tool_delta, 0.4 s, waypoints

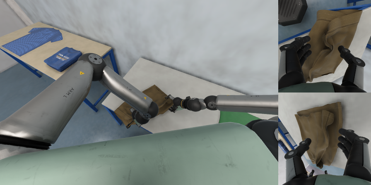R 241 672 320, -30 84 45, 50 54 -68, 77, tips 0 -48 145, 23 46 147, 0 46 147, -23 46 147. L -27 676 211, -19 94 29, -61 -34 72, 77, tips 0 48 145, 23 -46 146, 0 -46 146, -23 -46 147. Base. Head -8 58. Camera 1566, 0 85 53, 100 0 0

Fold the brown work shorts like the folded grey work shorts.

R504486455475499500501t500500500i500500500m500500500r500500500 L500512450524503500501t500499501i500500500m500499500r500499500 B500500500
